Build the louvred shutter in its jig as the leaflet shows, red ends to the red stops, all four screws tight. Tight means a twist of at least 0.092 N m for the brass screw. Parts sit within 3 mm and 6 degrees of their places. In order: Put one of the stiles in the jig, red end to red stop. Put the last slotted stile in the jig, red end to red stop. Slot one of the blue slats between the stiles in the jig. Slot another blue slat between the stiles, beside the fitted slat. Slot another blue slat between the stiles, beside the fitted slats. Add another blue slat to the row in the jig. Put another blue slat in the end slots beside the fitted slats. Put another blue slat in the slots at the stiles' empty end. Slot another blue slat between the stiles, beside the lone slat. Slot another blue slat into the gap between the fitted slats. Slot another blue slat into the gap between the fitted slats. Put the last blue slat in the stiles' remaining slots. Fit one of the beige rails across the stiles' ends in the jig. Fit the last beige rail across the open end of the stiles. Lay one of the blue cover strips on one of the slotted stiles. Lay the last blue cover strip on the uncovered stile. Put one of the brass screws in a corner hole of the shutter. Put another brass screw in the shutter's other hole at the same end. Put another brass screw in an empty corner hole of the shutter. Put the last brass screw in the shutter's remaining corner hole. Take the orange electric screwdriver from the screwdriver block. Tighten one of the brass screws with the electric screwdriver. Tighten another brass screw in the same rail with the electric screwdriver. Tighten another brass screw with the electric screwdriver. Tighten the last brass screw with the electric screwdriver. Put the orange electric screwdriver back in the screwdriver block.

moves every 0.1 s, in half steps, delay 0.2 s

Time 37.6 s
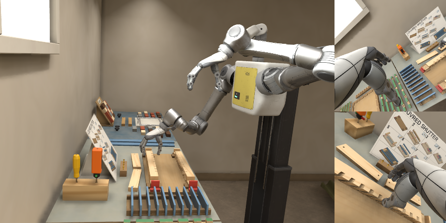C511 R486632632500600498401499487062t512512634i525590636m506589636r489590631e558607708 L540529540500600500600500507104t509510633i525388635m506387635r489387631e640498497

B500497498
B500486492
B500470483
B499456475
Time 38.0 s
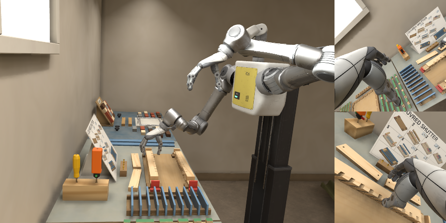C511 R486632634500600499401499488062t512512634i525590636m506589636r489590631e557607711 L539529542500600501600500507104t509510633i525388635m506387635r489387631e638498499

B498446469
B498442466
B499444468
B499453473
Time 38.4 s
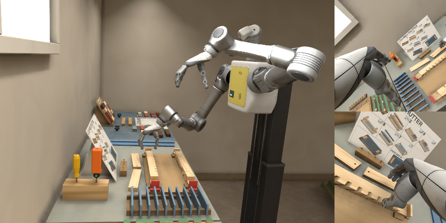C511 R479632669500600498400500496062t512512634i525590636m506589636r489590631e558607737 L524528573500600500600500498104t509510633i525388635m506387635r489387631e619498519

B499466480
B500483489
hold
hold
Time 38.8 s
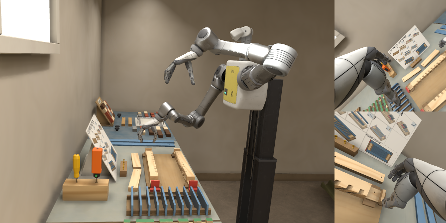C511 R477632692500600498400500502062t512512634i525590636m506589636r489590631e559607755 L517528594500600499600500492104t509510633i525388635m506387635r489387631e609497534

hold
hold
hold
hold
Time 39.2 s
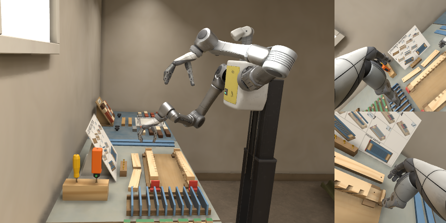C511 R477632690500600499400500502062t512512634i525590636m506589636r489590631e559607755 L516529591500600500600500492104t509510633i525388635m506387635r489387631e609498534

hold
R502498499
hold
hold
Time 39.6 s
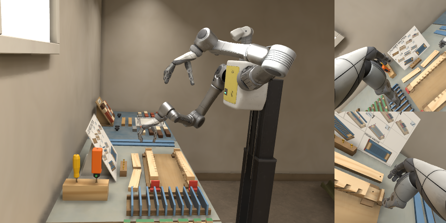C511 R477632691500600498400500502062t512512634i525590636m506589636r489590631e559607755 L516529592500600500600500492104t509510633i525388635m506387635r489387631e609498534

hold
Lr500505501
Lr499529498
Li501500500r499563474
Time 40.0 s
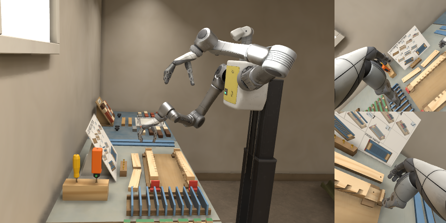C511 R477632691500600499400500502062t512512634i525590636m506589636r489590631e559607755 L516529592500600500600500492104t509510633i525388635m506387635r489387631e609498534

Lr500559447
Lr505531450
Lr501507473
Lr500502491
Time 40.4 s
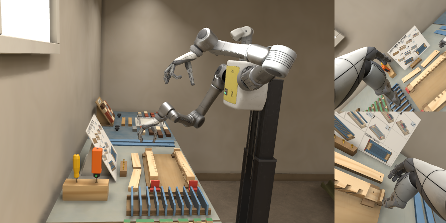C511 R477632691500600499400500502062t512512634i525590636m506589636r489590631e559607755 L516529592500600500600500492104t509510633i526388635m506387635r489456590e609498534

Lr500499494
R502496503 L501502502t501495501i500503501m500503500
R502488506500498500500 L498510497t501492501i500507501m500506500r500499498
R501474514 L493520490t502490500i500510500m500509500
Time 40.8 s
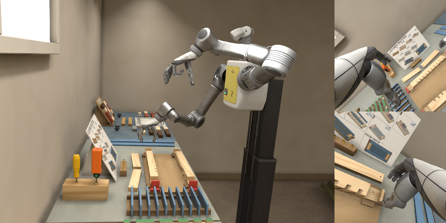C511 R477632691500600498400500502062t512512634i525590636m506589636r489590631e559607755 L516529592500600500600500492104t509510633i526388635m506388635r489457572e609498534

R498454524500496500500 L487536483500498500500t502490500i500510499m500510500
R498436534500492500500 L479552473500496500500t502490500i500509499m500510500
R499418544500490500500 L471568462500496500500t502490500i500509500m500510500
R496404551500490500500 L465580454498496501500t502490500i500510500m500511500
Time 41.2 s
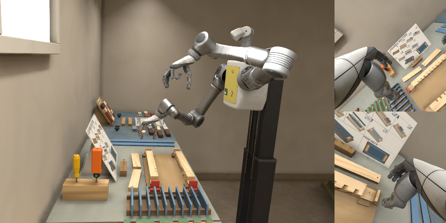C511 R476624695499600498400499498062t512512634i525590636m506589636r489590631e557605758 L513536588500600500600500494078t511495634i526402635m506401635r489457571e609500534

R493396553502488499500e455466537 L462588451498494501500t502490500i500510500m500511500
R494396555502488499500e454462538 L464592450498494501500t502490500i500510500m500511500
R500396558502488499500e455462537 L465594448498494501500t502491500i500510500m500510500
R505398559502486499500 L465594448498494501500t501491500i500511500m500510500
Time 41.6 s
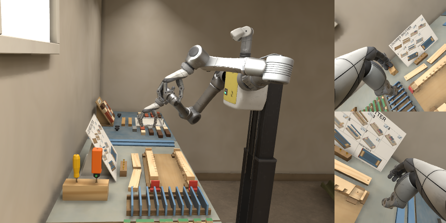C511 R475604705499600499400499490062t512512634i525590636m506589636r489590631e550599766 L505554578501600500600499497051t513482634i526415635m506415635r489457571e608509532

R506398564500486500500 L465592451500494503500t501491500i500511500m500510500
R504400565500486500500e458450547 L463590452500494503500t501491500i500505500
R503398566502486499500e451424578 L462590451498494501500t500498500i500504500m500505500
R502398564502486499500e451398603 L461590449t500497500i500504500m500504500
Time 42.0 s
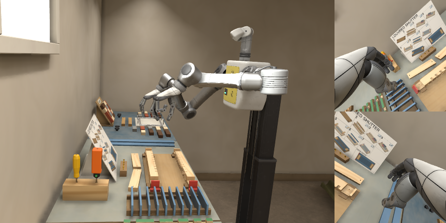C511 R476584717499600499402499481062t512512634i525590636m506589636r489590631e543592774 L498573567501600501600499501027t515471634i526428635m506427635r489457571e605521532

R501396567502486499500e461380616 L461590449498496501500t500495499i499503499m500503499
R507394565499488498500e475372615 L462590451498494501500t500501500i500501500m500501500
R518396562499490498500e491366610 L463588452498494501500t500499500
R526398560499492498500e509360609 L465590451498494501500t501491497i500504499m500505498r500500499
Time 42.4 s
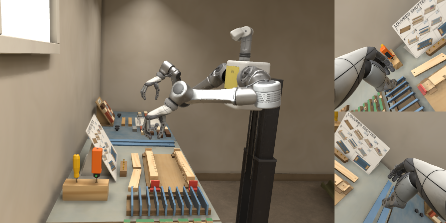C511 R476563730499600500404499471062t512512634i525590636m506589636r489590631e535569796 L489592556501600501600499504020t516467634i525431635m506431635r489457571e600533534

R535406562499494498500e527374598 L465590448498494504500t500501500i500500501m500501500r500500501
R542408561497496500500e538388582 L465592448498494504500t499500500i500501500m500501500r500500501
R547410557e545396571 L467590450498494501500t500493499i499504499m500503499r500500498
R549416551e542414554 L469590453498494501500t500501501i500499500m500498501r500500499
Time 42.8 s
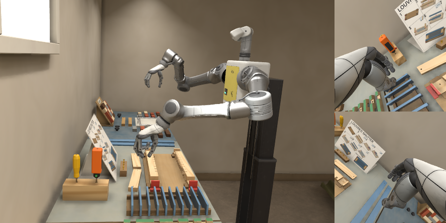C511 R482544742499600500406499467062t512512634i525590636m506589636r489590631e540544816 L482611546501600501600499508018t516466633i526432636m506433635r489457572e594545537

R546430543 L469588456
R538448533 L472584461497496502500i501497501r500500501
R526468523e521470517 L476576468497496502500r500500501
R515480516e518470514 L482562476498496501500
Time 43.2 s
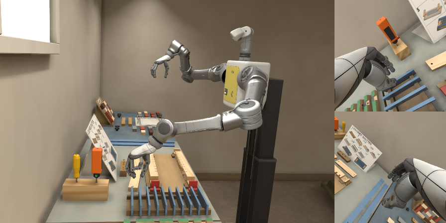C511 R491531750499600500406499467062t512512634i525590636m506589636r489590631e548531825 L476629537501600501599499511019t516467634i526431636m506431636r489457571e586556543

L489546489
L494530495
L498518501
L500508500
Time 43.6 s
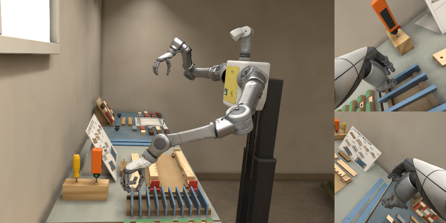C511 R493528752499600500406499467062t512512634i525590636m506589636r489590631e551527828 L473639533501600500599499512020t516467634i526431636m506431636r489457571e581560547

L501504502
hold
hold
hold
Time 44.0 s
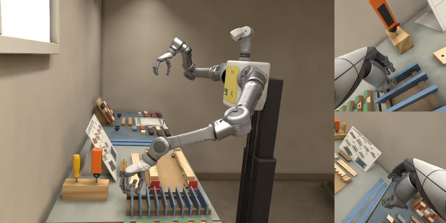C511 R493528752500600500406499467062t512512634i525590636m506589636r489590631e551527828 L472642533501600500599499513020t516467634i526431636m506431636r489457571e580562549

hold
hold
L501496502
L500494503
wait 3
L503502500
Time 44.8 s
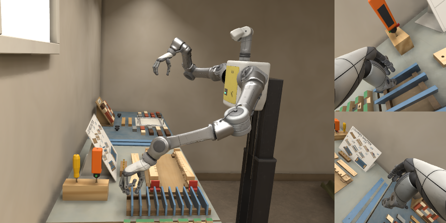C511 R493528752500600499406499467062t512512634i525590636m506589636r489590631e551527827 L472641534501600500599499513020t516467634i526431636m506431636r489457571e579562549

L503508500
L500516500
L499520496500498503500
R503498500 L499518496
L500512497
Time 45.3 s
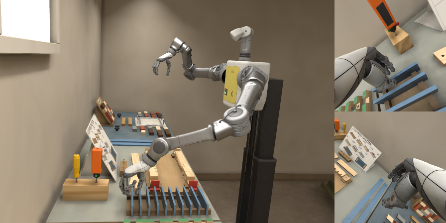C511 R493528752500600500406499467062t512512634i525590636m506589636r489590631e551527827 L472644533501600500599499513020t516467634i526431636m506431636r489457571e578564550

L500504497
hold
hold
hold
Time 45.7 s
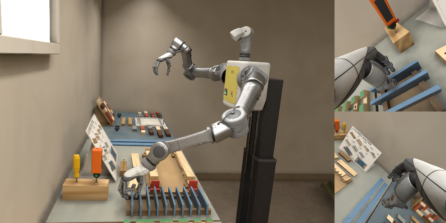C511 R493528752500600500406499467062t512512634i525590636m506589636r489590631e551527827 L471646532500600500599500513020t516467634i526431636m506431636r489457571e578565551

Lt501497500i500505500m500504500
L501496502t501495500i500506500m500506500
Li500506499m500506499
Lt501496500i500506499m500506499
Lt501496500i500505500m500505500
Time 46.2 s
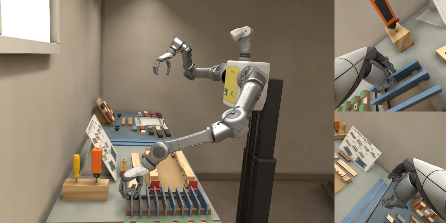C511 R493528752500600500406499467062t512512634i525590636m506589636r489590631e551527827 L471646532500600500599500513010t516463634i526437635m506437635r489457571e578565551

L504496502t500501500i500504500m500504500
L504490502t500499500i499500500m501500500
L504480502t501493498i499502499m500501499r500500499
L502462503t501487496i499503498m500503498r500500497
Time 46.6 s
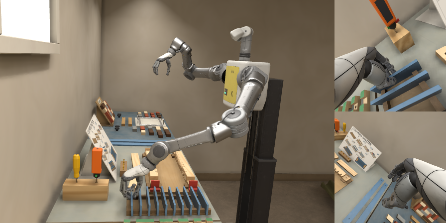C511 R493528752500600499406499467062t512512634i525590636m506589636r489590631e551527827 L471646532500600500599500513006t516463635i526441636m506441636r489457571e578565551

L505446506500502500500t501486495i499506498m499506497
L508436517500506497500t501488496r500500497
L511432527501510494500t501488496i498507498r500500497e507456477
L513444546500516490500t501489496r500500497e501458482
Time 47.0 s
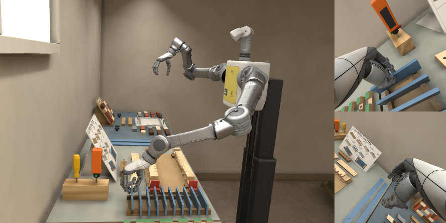C511 R493528752500600500406500467062t512512634i525590636m506589636r489590631e551527827 L472636534500600500599500512004t517460634i526440635m506440635r489457568e581560547

L516458563499522488500t501488496r500500497e497466487
L521476583499528486500t501488496r500499497
L526484593499532483500t501488496r500499497
L525490602500534480500t500488496r500499497
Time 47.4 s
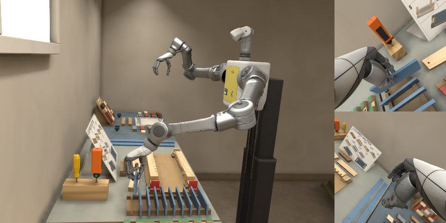C511 R493528752500600500406500467062t512512634i525590636m506589636r489590631e551527827 L475627545507600498600493498004t517460634i525441636m506441635r489456564e582553544

L525492604498534481500t500488496r500499498
L525496604498534481500t500488496
L525498602498534481500t500488496r500498499
L525498602497534482500t500488496
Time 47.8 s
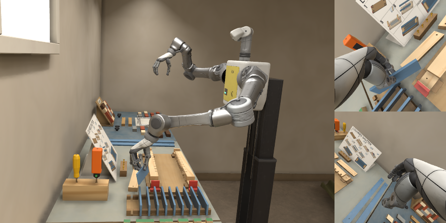C511 R493528752500600500406500467062t512512634i525590636m506589636r489590631e551527827 L480626565518598493595480475004t517460634i525441636m506441635r489455561e579551544

L528498602494536482500t500488496
L528500602492534483500t500488496
L528504605492534483500t500488496e448504530
L528502605491534485500t500488497
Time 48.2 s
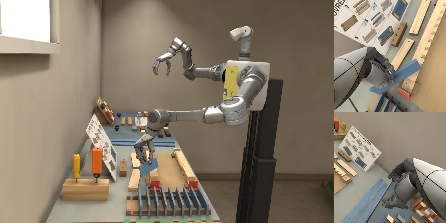C511 R493528752500600500406500467062t512512634i525590636m506589636r489590631e551527827 L485626583526595484585470457004t517460634i525441636m506441635r489453560e574551547

L529498606491534485500t500489497
L531496605491534485500t500488496
L531498605489534486500t499488496
L529500604489534486500t499488496
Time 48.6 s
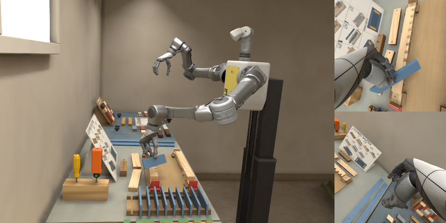C511 R493528752500600500406500467062t512512634i525590636m506589636r489590631e551527827 L491626603530591471569458441004t517460634i525441636m506441635r489453560e565553553

L527500600487534487500t499489496
L527500598487534487500t499489496
L530498598486532488500t499489496
R504498499 L531500600487532490500t499489496
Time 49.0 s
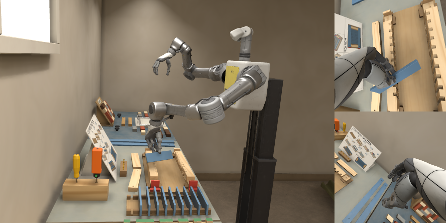C511 R493528752500600500406500467062t512512634i525590636m506589636r489590631e551527827 L496626623530585456549447431004t517460634i525441636m506441635r489453560e553555563

L530502601487534490500t499488497
L527506598487532490500t499488497
L526510593487530490500t499488497
L525516572490526493500t499488496
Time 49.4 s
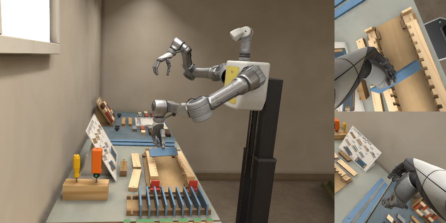C511 R493528752500600500406500467062t512512634i525590636m506589636r489590631e551527828 L502627646523576440525436428004t517460634i525441636m506441635r489453560e539558583

L521518550492520493500t499488496
L517520525495514496500t498488496
L512518509499508498500t498489496
L509514495500504500500t498489496
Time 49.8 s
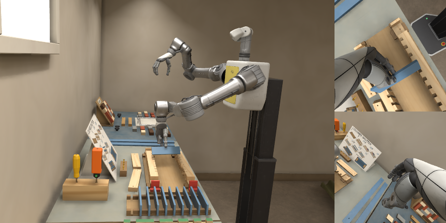C511 R493528752500600499406499467062t512512634i525590636m506589636r489590631e551527827 L505630657517571432511430430004t517460635i525441636m506441635r489453560e534560596

L505510491t498489496
Lt498488496
Lt498488496m500505498
Lt498488496
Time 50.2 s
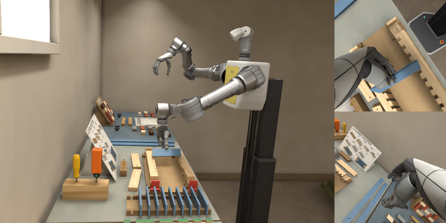C511 R493528752500600499406499467062t512512634i525590636m506589636r489590631e551527827 L506633656516571431509430430004t517461634i525441636m506441635r489453560e534561596

Lt498489496
Lt498489496
Lt498489496
L503500498t497488496i499506498
L504500495t497488496
Lt497488496
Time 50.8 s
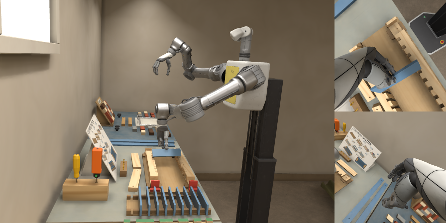C511 R493528752500600499406499467062t512512634i525590636m506589636r489590631e551527827 L506633656516571431509430429004t517461634i525441635m506441635r489453560e535562596

Lt497488497
Lt497489497
Lt497488496
L502500496t497488496
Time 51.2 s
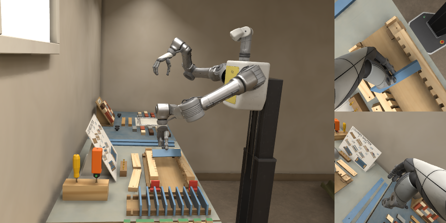C511 R493528752500600499406499467062t512512634i525590636m506589636r489590631e551527827 L506633656516571431509430429004t517461634i525441636m506441635r489453560e535562595

L500502493502498499500t497488496
L501506489503498498500t497489496
L503508488504498499500t497489496
L503510488t497489496
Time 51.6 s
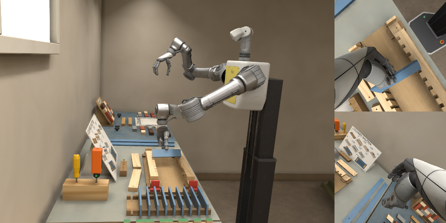C511 R493528752500600499406499467062t512512634i525590636m506589636r489590631e551527827 L506633655516571432509430429004t517460634i525441636m506441635r489453560e535562595

L501510492t497489496
L502510493501502502500t497489496
L504508492500504503500t497489496e500496497
L504508489499504506500t496489496
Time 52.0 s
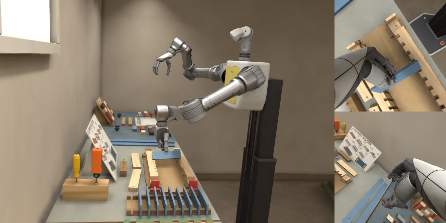C511 R493528752500600499406499467062t512512634i525590636m506589636r489590631e551527827 L506636653517572433510431428004t517461634i525441636m506441635r489453560e537563593

L507508490499504506500t496489497
L510508490499504506500t496489497i499505498
L507504490501504504500t496488496
L507502492500504503500t496488496
